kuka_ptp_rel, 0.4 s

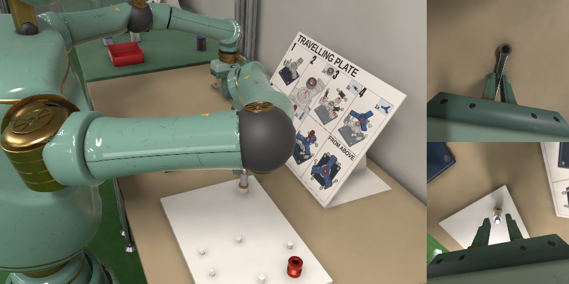R joints 111 36 -107 108 -112 93 -29, 469 -144 73, 0 0 -100, 95 -30 0, 33. L joints 102 27 -119 43 137 -87 132, 649 323 5, -1 0 -100, -100 -7 1, 12. Torso joints 278. Base. Camera 107 -796 640, 33 76 -56, 92 -40 0

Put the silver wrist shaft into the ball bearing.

R: PTP_REL {A1 -1.70, A2 -0.01, A3 -0.63, A4 0.04, A5 -1.23, A6 -1.50, A7 0.98}
L: PTP_REL {A1 -0.23, A2 0.01, A3 0.01, A4 0.05, A5 -0.19, A6 0.30, A7 -0.06}
L: GRIP(0.0)
